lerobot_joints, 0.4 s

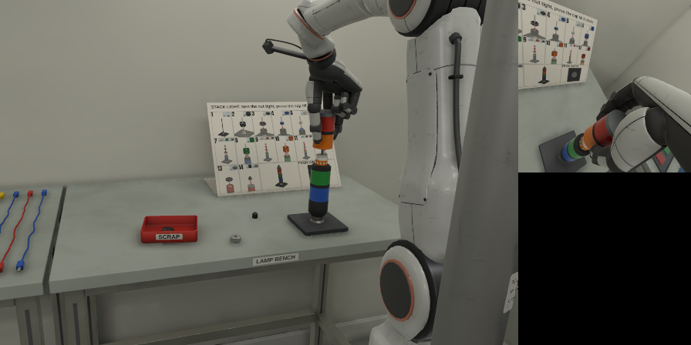R joints 21 6 92 -52 70 41, 586 -295 246, 0 -2 -100, 35 -94 2, 41, tips 20 35 176, 33 98 178, 8 97 178, -14 60 80, -31 60 72. Torso joints 389. Camera -215 487 461, 77 -57 -28, -58 -81 4
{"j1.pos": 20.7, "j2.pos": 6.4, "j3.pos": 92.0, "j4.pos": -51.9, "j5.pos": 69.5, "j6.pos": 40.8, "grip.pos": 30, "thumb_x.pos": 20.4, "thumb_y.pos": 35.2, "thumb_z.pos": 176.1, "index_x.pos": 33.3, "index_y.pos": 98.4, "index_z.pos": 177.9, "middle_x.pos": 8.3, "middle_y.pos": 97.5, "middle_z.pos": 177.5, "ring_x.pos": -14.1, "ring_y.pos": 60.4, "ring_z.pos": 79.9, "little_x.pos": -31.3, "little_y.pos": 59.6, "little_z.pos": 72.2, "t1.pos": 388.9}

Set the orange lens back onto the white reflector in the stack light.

{"j1.pos": 20.7, "j2.pos": 6.3, "j3.pos": 92.7, "j4.pos": -51.9, "j5.pos": 68.8, "j6.pos": 41.5, "grip.pos": 20, "thumb_x.pos": 21.9, "thumb_y.pos": 48.5, "thumb_z.pos": 173.2, "index_x.pos": 32.6, "index_y.pos": 90.9, "index_z.pos": 176.8, "middle_x.pos": 9.3, "middle_y.pos": 91.5, "middle_z.pos": 175.5, "ring_x.pos": -14.2, "ring_y.pos": 61.4, "ring_z.pos": 78.9, "little_x.pos": -30.5, "little_y.pos": 59.1, "little_z.pos": 72.5, "t1.pos": 388.9}
